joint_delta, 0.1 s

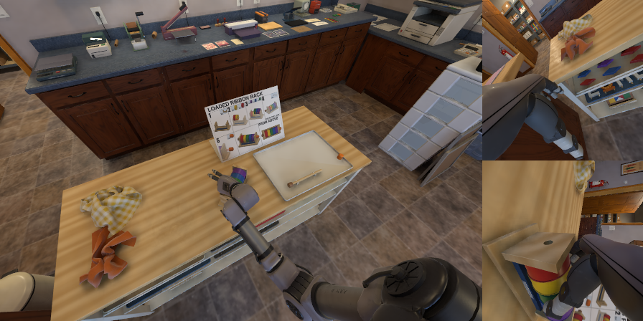R joints 7 -6 98 -14 -52 -53, 564 -300 66, 38 -61 -70, 80 59 -8, 63, tips 16 -7 122, 23 72 126, 5 70 127, -20 145 97, -44 122 86. L joints -34 50 127 19 -50 37, 352 400 64, 0 0 -100, -100 0 0, 96, tips 15 12 123, 26 -105 124, 5 -106 125, -16 -106 122, -40 -102 103. Torso joints 439. Base. Head -42 52. Camera 216 -50 786, 46 -41 -79, -67 -74 0

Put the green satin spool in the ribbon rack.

R499499496499505501485t500510502i499493499m500496499r500501499l500500500 B500500500
